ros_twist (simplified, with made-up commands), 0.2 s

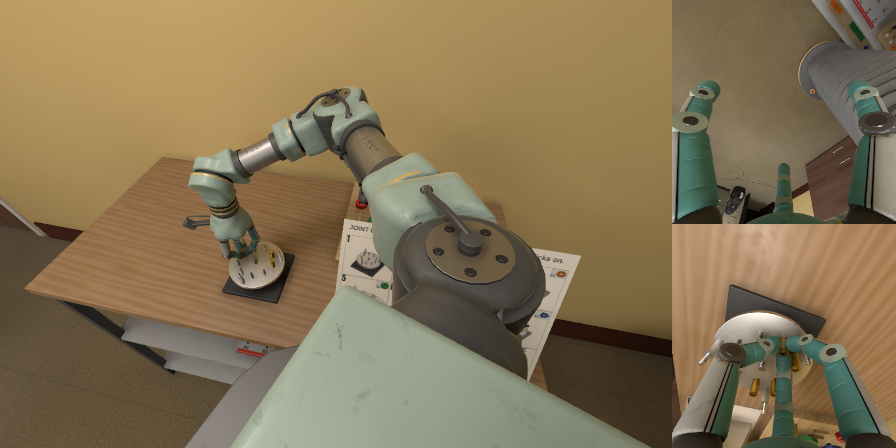R 505 -316 75, 0 0 -100, 17 -98 0, 7, tips 0 -12 146, 10 5 146, -10 5 147. L 346 293 429, 0 0 -100, 0 -100 0, 142, tips 0 82 147, 71 -41 147, -71 -41 147. Base. Head -58 48. Camera 68 -66 672, 35 -57 -74, -85 -53 0

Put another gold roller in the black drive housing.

right_twist: {linear: {x: 0.000, y: 0.000, z: 0.000}, angular: {x: 0.00, y: 0.00, z: 0.00}}
right_gripper: {position: 0.000}
right_thumb: {thumb_x: 0.000, thumb_y: -0.010, thumb_z: 0.005}
right_index: {index_x: 0.010, index_y: 0.004, index_z: 0.005}
right_middle: {middle_x: -0.009, middle_y: 0.005, middle_z: 0.004}
left_twist: {linear: {x: 0.000, y: 0.000, z: 0.000}, angular: {x: 0.00, y: 0.00, z: 0.00}}
left_gripper: {position: 0.142}
left_thumb: {thumb_x: 0.000, thumb_y: 0.000, thumb_z: 0.000}
left_index: {index_x: 0.000, index_y: 0.000, index_z: 0.000}
left_middle: {middle_x: 0.000, middle_y: 0.000, middle_z: 0.000}
cmd_vel: {linear: {x: 0.000, y: 0.000}, angular: {z: 0.00}}
head: {pan: 0.00, tilt: 0.00}
